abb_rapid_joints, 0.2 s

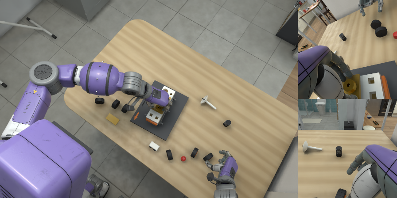R joints 89 83 -85 111 54 -28 77, 509 -320 86, 17 48 -86, 94 -34 0, 38, tips 15 11 125, 15 83 126, 6 43 74, -10 40 66. L joints 109 31 -91 92 82 -49 2, 546 -9 118, 0 1 -100, -50 87 1, 35, tips 14 -22 124, 24 -72 126, 6 -72 125, -10 -40 63. Torso joints 430. Base. Camera 271 -150 1058, 28 19 -94, 58 -82 0
T_ROB_R: MoveAbsJ [88.5,83.2,-84.5,111.2,54.3,-27.6,77.5], vmax, fine, tool0;
T_ROB_R: g_MoveTo 37.7;
T_ROB_R: Set_thumb [14.9,10.5,124.7];
T_ROB_R: Set_index [15.1,83.1,125.7];
T_ROB_R: Set_middle [6.4,43.5,73.7];
T_ROB_R: Set_ring [-9.8,40.3,66.0];
T_ROB_L: MoveAbsJ [109.3,30.6,-91.2,92.2,82.1,-49.1,2.5], vmax, fine, tool0;
T_ROB_L: g_MoveTo 35.2;
T_ROB_L: Set_thumb [14.3,-21.6,124.2];
T_ROB_L: Set_index [23.7,-72.0,125.6];
T_ROB_L: Set_middle [5.8,-71.6,125.2];
T_ROB_L: Set_ring [-9.8,-40.1,62.9];
Set_torso [430.0];
Set_base [0.0,0.0,0.0];

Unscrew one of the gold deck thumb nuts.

T_ROB_R: MoveAbsJ [88.6,83.2,-84.6,111.1,54.4,-27.6,77.4], vmax, fine, tool0;
T_ROB_R: g_MoveTo 38.0;
T_ROB_R: Set_thumb [14.8,10.6,124.7];
T_ROB_R: Set_index [15.3,83.3,125.7];
T_ROB_R: Set_middle [6.4,43.5,73.8];
T_ROB_R: Set_ring [-9.8,40.6,65.6];
T_ROB_L: MoveAbsJ [106.5,26.9,-86.0,80.7,100.7,-56.7,-33.4], vmax, fine, tool0;
T_ROB_L: g_MoveTo 35.4;
T_ROB_L: Set_thumb [15.1,-22.0,124.2];
T_ROB_L: Set_index [23.7,-72.2,125.6];
T_ROB_L: Set_middle [5.8,-71.7,125.4];
T_ROB_L: Set_ring [-9.8,-39.7,65.1];
Set_base [0.0,0.1,0.0];
